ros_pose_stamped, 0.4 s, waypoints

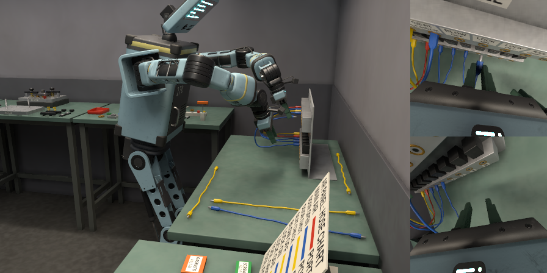R 531 -145 153, 35 38 -86, 0 -91 -41, 32. L 587 8 219, 42 1 -91, -1 -100 -2, 13. Base. Camera 609 -1709 577, -23 94 -26, 97 23 -1
right_pose: {position: {x: 0.5305, y: -0.1449, z: 0.1533}, orientation: {x: -0.962, y: 0.038, z: -0.174, w: 0.206}}
right_gripper: {position: 0.0322}
left_pose: {position: {x: 0.5873, y: 0.0078, z: 0.2187}, orientation: {x: -0.976, y: 0.004, z: -0.216, w: 0.007}}
left_gripper: {position: 0.0133}
base: {forward: 0.0000, left: 0.0000, turn_left: 0.000}

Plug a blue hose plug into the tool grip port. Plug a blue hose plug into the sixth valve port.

right_pose: {position: {x: 0.5307, y: -0.1450, z: 0.1532}, orientation: {x: -0.962, y: 0.038, z: -0.174, w: 0.206}}
left_pose: {position: {x: 0.6137, y: 0.0082, z: 0.2178}, orientation: {x: -0.976, y: 0.004, z: -0.216, w: 0.007}}
left_gripper: {position: 0.0001}
